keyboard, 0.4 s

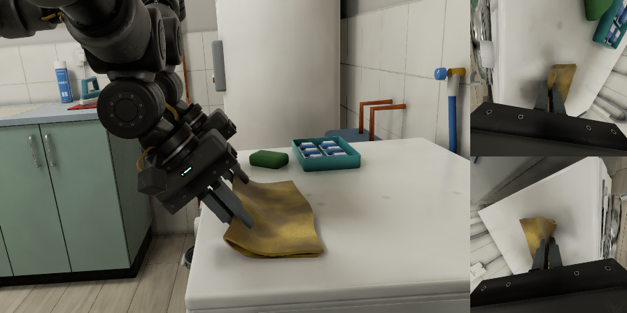R -8 231 472, 59 81 0, -81 59 0, 5. L -9 232 644, 59 81 0, 81 -59 1, 5. Camera 266, -2 28 96, 100 7 0

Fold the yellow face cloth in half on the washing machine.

R> z35 L> z35
